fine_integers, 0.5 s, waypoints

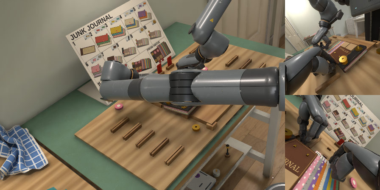R 543 -44 831, 7 -1 -100, 99 -14 7, 0, tips 24 44 81, 24 50 125, 6 43 75, -13 40 67. L 574 83 831, -36 -6 -93, 36 91 -20, 0, tips 21 -55 119, 25 -67 128, 6 -43 121, -14 -42 57. Base. Camera 58 866 1581, 49 -63 -61, -84 -52 -14
54293,-4364,83096,23255,20271,649,0,2362,4355,8059,2372,4992,12476,560,4348,7508,-1308,3995,6681,57375,8300,83138,-5694,-27284,1908,0,2130,-5485,11916,2521,-6667,12801,560,-4295,12083,-1351,-4243,5696,0,0,0

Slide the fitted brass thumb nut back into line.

53553,-4221,83219,23254,20267,654,0,2373,4406,8031,2348,4616,12370,560,4347,7496,-1271,3998,6759,56722,8389,83229,-5686,-27287,1920,0,1819,-5326,12016,2326,-4677,12257,560,-4693,12258,-1351,-4143,5909,2,0,-2
